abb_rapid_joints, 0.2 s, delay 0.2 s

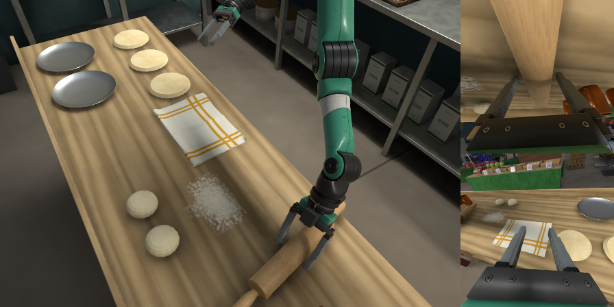R joints -20 -63 123 0 6 -166, 146 -146 207, 86 32 -41, 24 -94 -22, 48. L joints 60 31 31 31 -46 -66, 307 554 30, 49 11 -87, -22 98 0, 80. Torso joints 485. Base. Camera 665 839 825, -36 -59 -72, -85 53 0
T_ROB_R: MoveAbsJ [-20.3,-62.7,123.0,0.1,5.7,-165.9], vmax, fine, tool0;
T_ROB_R: g_MoveTo 47.7;
T_ROB_L: MoveAbsJ [60.1,31.1,31.4,31.1,-45.6,-66.3], vmax, fine, tool0;
T_ROB_L: g_MoveTo 80.0;
Set_torso [484.5];
Set_base [0.0,0.0,0.0];

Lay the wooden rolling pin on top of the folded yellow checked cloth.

T_ROB_R: MoveAbsJ [-20.2,-62.7,123.1,0.0,5.7,-165.9], vmax, fine, tool0;
T_ROB_L: MoveAbsJ [60.1,31.1,31.3,31.2,-45.5,-66.4], vmax, fine, tool0;
T_ROB_L: g_MoveTo 59.0;
